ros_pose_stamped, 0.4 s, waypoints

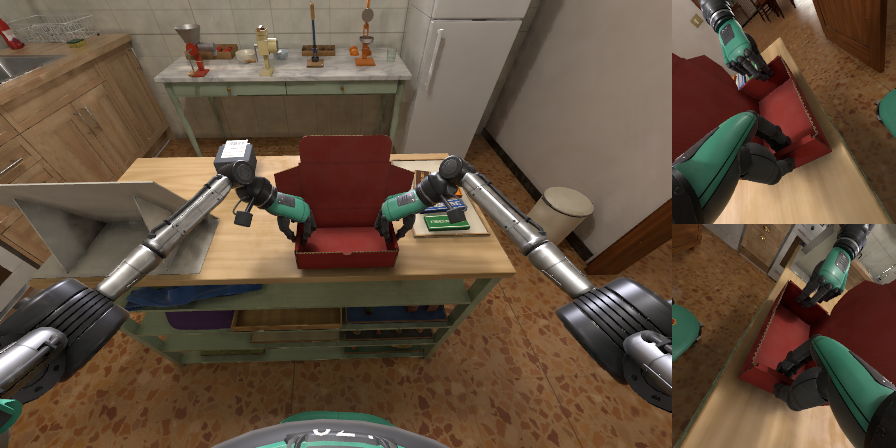R 530 -123 885, -1 0 -100, 4 100 0, 5, tips 14 36 124, 23 54 126, 6 56 125, -10 42 56, -22 41 51. L 517 116 883, -1 0 -100, -17 99 0, 4, tips 15 -38 124, 24 -56 126, 6 -58 125, -10 -42 56, -22 -42 51. Base. Head 2 45. Camera 102 4 1394, 68 3 -74, 4 -100 0
right_pose: {position: {x: 0.5295, y: -0.1229, z: 0.8846}, orientation: {x: -0.018, y: -1.000, z: 0.001, w: 0.003}}
right_gripper: {position: 0.0045}
right_thumb: {thumb_x: 0.0143, thumb_y: 0.0357, thumb_z: 0.1239}
right_index: {index_x: 0.0232, index_y: 0.0542, index_z: 0.1261}
right_middle: {middle_x: 0.0058, middle_y: 0.0564, middle_z: 0.1248}
right_ring: {ring_x: -0.0103, ring_y: 0.0418, ring_z: 0.0561}
right_little: {little_x: -0.0218, little_y: 0.0414, little_z: 0.0513}
left_pose: {position: {x: 0.5172, y: 0.1163, z: 0.8834}, orientation: {x: 0.085, y: -0.996, z: -0.001, w: 0.004}}
left_gripper: {position: 0.0044}
left_thumb: {thumb_x: 0.0153, thumb_y: -0.0376, thumb_z: 0.1242}
left_index: {index_x: 0.0243, index_y: -0.0559, index_z: 0.1261}
left_middle: {middle_x: 0.0058, middle_y: -0.0581, middle_z: 0.1250}
left_ring: {ring_x: -0.0099, ring_y: -0.0424, ring_z: 0.0562}
left_little: {little_x: -0.0219, little_y: -0.0422, little_z: 0.0508}
base: {forward: 0.0000, left: 0.0000, turn_left: 0.000}
head: {pan: 0.038, tilt: 0.785}

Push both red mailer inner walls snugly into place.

right_pose: {position: {x: 0.5286, y: -0.1240, z: 0.8826}, orientation: {x: -0.022, y: -1.000, z: 0.001, w: 0.002}}
right_gripper: {position: 0.0000}
right_thumb: {thumb_x: 0.0158, thumb_y: 0.0462, thumb_z: 0.1204}
right_index: {index_x: 0.0217, index_y: 0.0466, index_z: 0.1231}
right_middle: {middle_x: 0.0058, middle_y: 0.0514, middle_z: 0.1228}
right_ring: {ring_x: -0.0102, ring_y: 0.0436, ring_z: 0.0553}
right_little: {little_x: -0.0214, little_y: 0.0411, little_z: 0.0515}
left_pose: {position: {x: 0.5153, y: 0.1162, z: 0.8817}, orientation: {x: 0.085, y: -0.996, z: -0.002, w: 0.003}}
left_gripper: {position: 0.0000}
left_thumb: {thumb_x: 0.0168, thumb_y: -0.0486, thumb_z: 0.1207}
left_index: {index_x: 0.0223, index_y: -0.0484, index_z: 0.1236}
left_middle: {middle_x: 0.0058, middle_y: -0.0526, middle_z: 0.1230}
left_ring: {ring_x: -0.0100, ring_y: -0.0426, ring_z: 0.0560}
left_little: {little_x: -0.0215, little_y: -0.0422, little_z: 0.0507}
base: {forward: -0.0006, left: -0.0003, turn_left: 0.000}
head: {pan: 0.035, tilt: 0.784}
